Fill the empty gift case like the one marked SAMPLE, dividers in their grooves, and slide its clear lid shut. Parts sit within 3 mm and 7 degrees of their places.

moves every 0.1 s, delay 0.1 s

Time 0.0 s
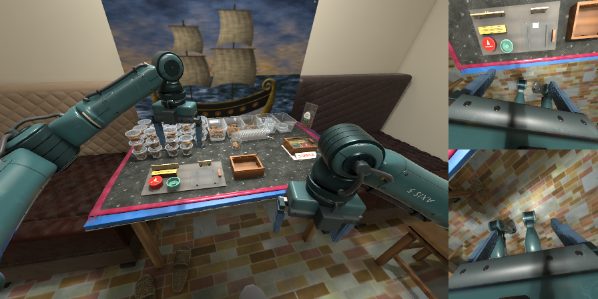C533 R542586297501600501599499485110e608563279 L464566355500600500599500486110e412543312

hold
B501499501
B504496503
B508491506
B512486508
B516482511
B519479514
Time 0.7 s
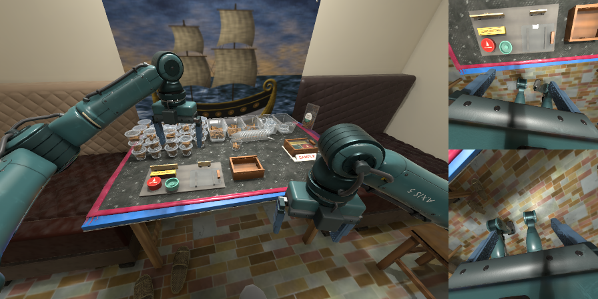C533 R542586297501600501599499485110e608563279 L464566355500600500599500486110e412543312

B522476516
B525472518
B528469520
B530468521
B532466522
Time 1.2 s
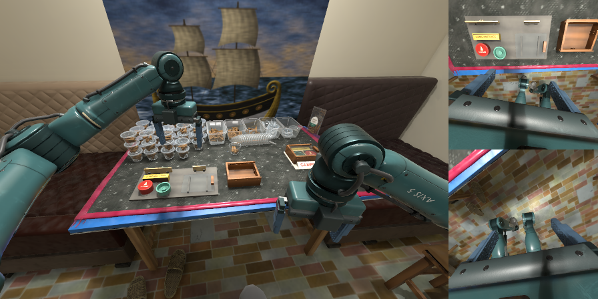C533 R542586297501600501599499485110e608563279 L464566355500600500599500486110e412543312

B533465523
B533464524
B534463524
B534464524
B533465523
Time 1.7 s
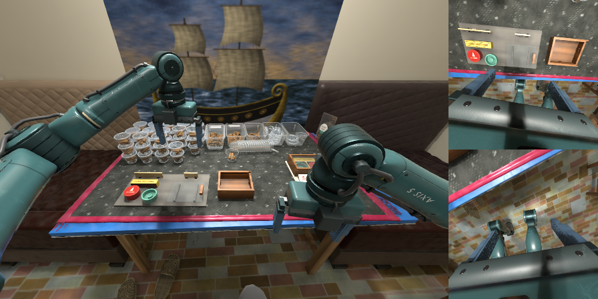C533 R542586297501600501599499485110e608563279 L464566355500600500599500486110e412543312

B531466523
B529468521
B527470519
B525473518
B522476516
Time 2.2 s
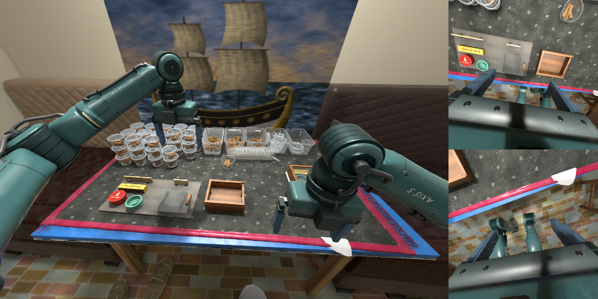C533 R542586297501600501599499485110e608563279 L464566355500600500599500486110e412543312

B519480513
B515483511
B511487509
B507492506
B503496502
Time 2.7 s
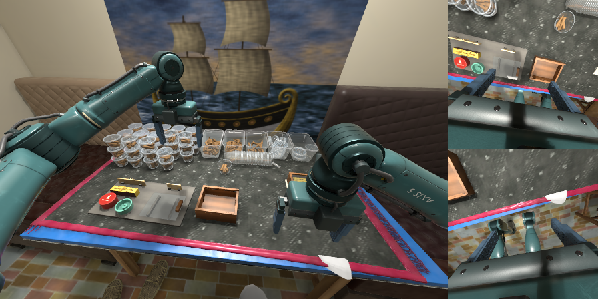C533 R542586297501600501599499485110e609563279 L464566355500600499599500486110e412543312

hold
hold
hold
hold
hold
R506498499e508493495 L494503500500496500500e493497497
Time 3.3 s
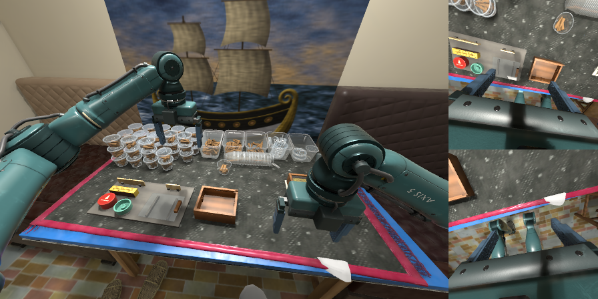C533 R542586297501600501599499485110e608563279 L464566355500600500599500486110e412543312

R513495498e516483489 L487508500500491500460e486494492
R524491496e527472478 L476514499500484500460e475493486
R535488495e534466467 L465521500500476500460e467493482
R543485494e535464456 L455527500500469500500e464501477
R546484493e531470451 L449531499500465500500
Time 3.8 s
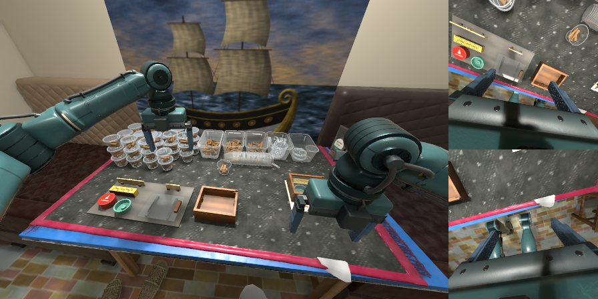C533 R550584296501600502599499485110e619552269 L456571355500600500600500505110e402540306

R546484493e524481452 L446533498500464500460
R546483493e518492456 L446532498500463500460
R546483493e514496458 L446531499500463500460
R545486492e510497461 L448532499500464500463
R538487494e506496469 L453533500500466500500
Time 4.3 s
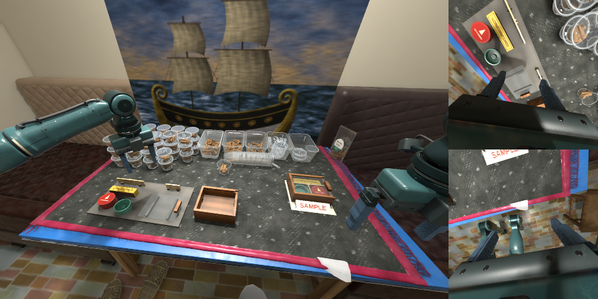C533 R575574292500600502599500485110e632543244 L428588354500600500575500567071e385546292

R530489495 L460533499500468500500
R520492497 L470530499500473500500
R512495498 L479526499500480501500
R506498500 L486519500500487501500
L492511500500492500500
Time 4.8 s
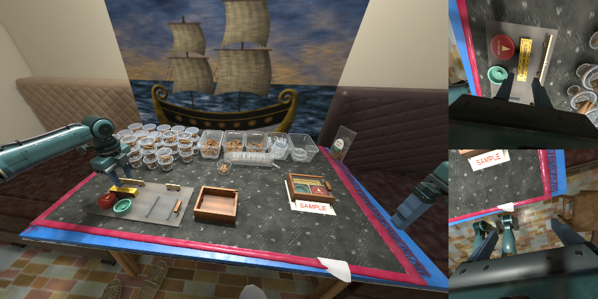C533 R592568289500600501599500486110e634542232 L406607354501600500522500598038e379550284

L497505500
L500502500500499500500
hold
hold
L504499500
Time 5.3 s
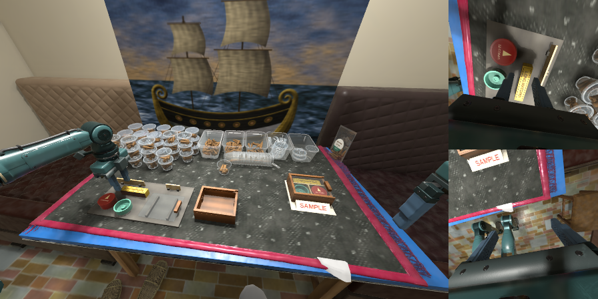C533 R593568290501600501599499485110e634542232 L404610354501600500514500599038e379551283

L509499500
L514499501
L517500501500501500500
L514500500
L509500500
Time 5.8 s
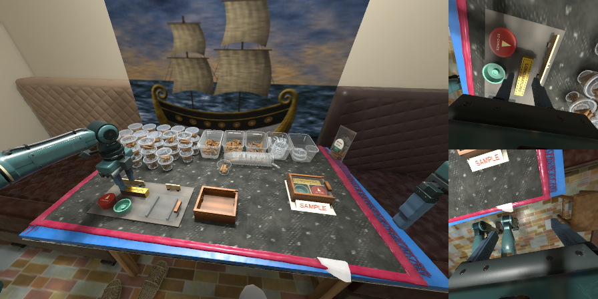C533 R593568290501600501599499485110e634542232 L409610354500600500515500599038e380551285

L504500500
hold
L500500500
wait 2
L500505500
L500511500
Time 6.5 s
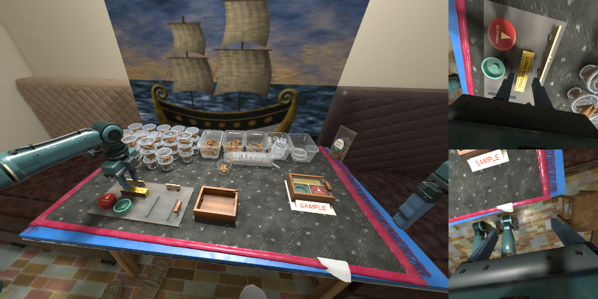C533 R593568290501600501599499485110e634542232 L412610354500600500515500599038e380552286

L499515501501500500500
L499517501
L500515500
L501510500
L501505500
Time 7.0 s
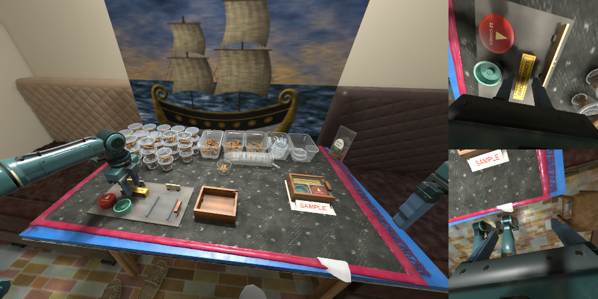C533 R593568290501600501599499485110e634542232 L411617354501600500515499599038e381554286

L500502500
hold
L500500500500500500481
hold
hold
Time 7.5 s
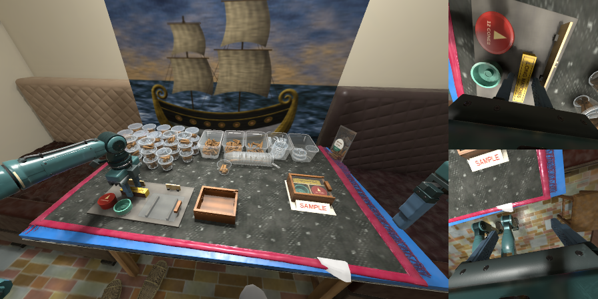C533 R593568290501600501599499485110e634542232 L411619354501600500515499599038e381554286

hold
hold
hold
L500493500
L501484500
L506472499
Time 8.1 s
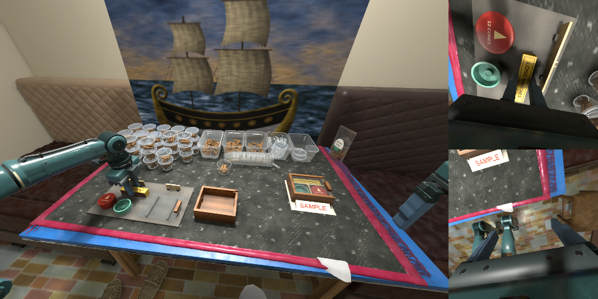C533 R593568290501600501599499485110e634542232 L412617354501600500515499599023e381554286

L514464498
L534470496
L554484494
L563494493e521502524
L565499493e526503527
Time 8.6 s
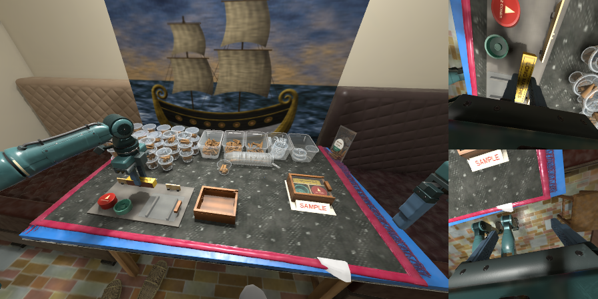C533 R593568290501600501599499485110e634542232 L426603352500600501515499599023e384552290

L565501492499499500500e530503528
L565501492e534504528
L565500492e538505527
L564500493e539504524
L560501493e541502522
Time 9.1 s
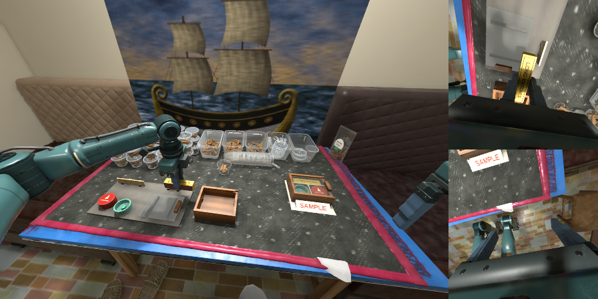C533 R593568290501600501599499485110e634542232 L462603348500600500514500599023e401554305

L555502493
L545506494
L535508496
L523509497
L512507498
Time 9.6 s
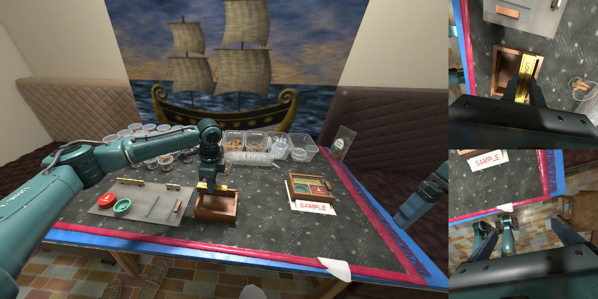C533 R593568290501600501599499485110e634542232 L488605345500600500514500599023e421556314

L505504500
hold
hold
hold
L500507499
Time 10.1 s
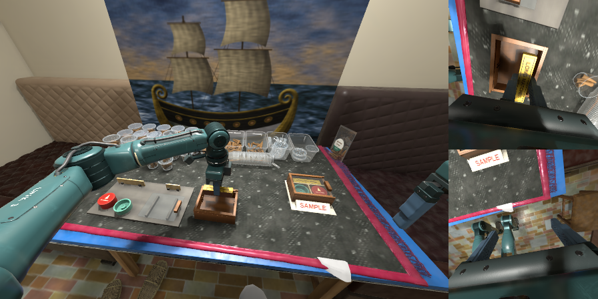C533 R593568290501600501599499485110e634542232 L493607345500600500514500599023e424557315

L500516499500500499500
L500521500
L499522500
L500518500
L500512500
